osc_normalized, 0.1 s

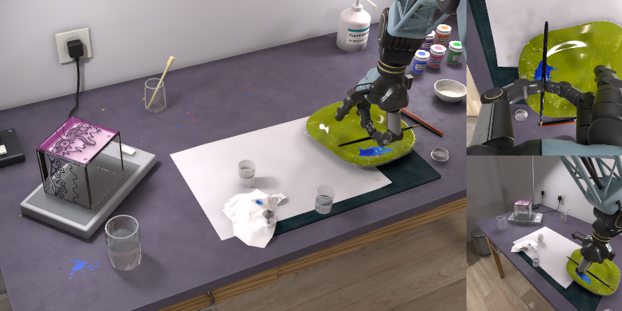R 817 -354 57, 0 5 -100, 100 -2 0, 0, tips 0 -14 158, 30 101 174, 0 9 160, -30 101 173. Camera -116 493 1000, 68 -35 -64, -44 -90 3

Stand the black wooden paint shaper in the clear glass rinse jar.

[0.002, 0.023, 0.035, 0.081, -0.001, -0.018, 1.00, 0.000, 0.000, 0.000, 0.000, 0.000, 0.000, 0.000, 0.000, 0.000, 0.000, 0.000, 0.000]
